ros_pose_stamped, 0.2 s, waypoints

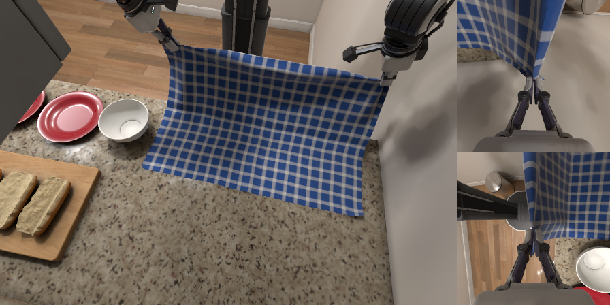R 414 -128 206, -25 37 -90, 97 5 -25, 2. L 414 450 207, -24 37 -90, -97 -4 25, 2. Camera 925 139 632, -45 -8 -89, -21 98 1
right_pose: {position: {x: 0.4140, y: -0.1281, z: 0.2056}, orientation: {x: -0.689, y: -0.689, z: -0.043, w: 0.223}}
right_gripper: {position: 0.0022}
left_pose: {position: {x: 0.4145, y: 0.4505, z: 0.2068}, orientation: {x: -0.686, y: 0.691, z: 0.222, w: 0.044}}
left_gripper: {position: 0.0016}

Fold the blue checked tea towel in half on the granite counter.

right_pose: {position: {x: 0.4154, y: -0.1282, z: 0.2048}, orientation: {x: -0.687, y: -0.688, z: -0.041, w: 0.229}}
right_gripper: {position: 0.0000}
left_pose: {position: {x: 0.4158, y: 0.4503, z: 0.2062}, orientation: {x: -0.685, y: 0.690, z: 0.228, w: 0.041}}
left_gripper: {position: 0.0000}
